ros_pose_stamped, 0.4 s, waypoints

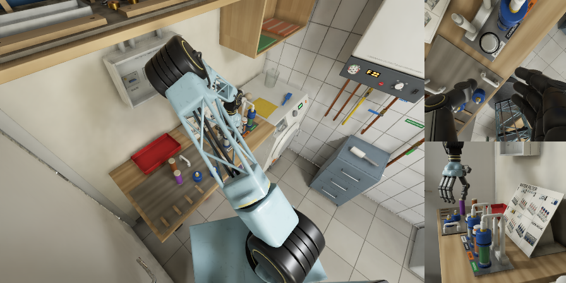R 695 -46 219, 0 -4 -100, -35 -94 4, 70, tips 0 -47 176, 30 45 178, 0 46 178, -30 46 178. Camera 14 189 1044, 61 -12 -78, -19 -98 0
pose: {position: {x: 0.6954, y: -0.0463, z: 0.2191}, orientation: {x: 0.984, y: -0.179, z: 0.001, w: 0.019}}
gripper: {position: 0.0702}
thumb: {thumb_x: 0.0000, thumb_y: -0.0473, thumb_z: 0.1758}
index: {index_x: 0.0303, index_y: 0.0452, index_z: 0.1783}
middle: {middle_x: 0.0000, middle_y: 0.0462, middle_z: 0.1781}
ring: {ring_x: -0.0303, ring_y: 0.0456, ring_z: 0.1781}

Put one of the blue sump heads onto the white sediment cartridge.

pose: {position: {x: 0.5862, y: 0.0471, z: 0.1368}, orientation: {x: 0.986, y: -0.166, z: 0.000, w: 0.007}}
gripper: {position: 0.0706}
thumb: {thumb_x: 0.0000, thumb_y: -0.0478, thumb_z: 0.1759}
index: {index_x: 0.0303, index_y: 0.0455, index_z: 0.1784}
middle: {middle_x: 0.0000, middle_y: 0.0460, middle_z: 0.1781}
ring: {ring_x: -0.0303, ring_y: 0.0458, ring_z: 0.1784}
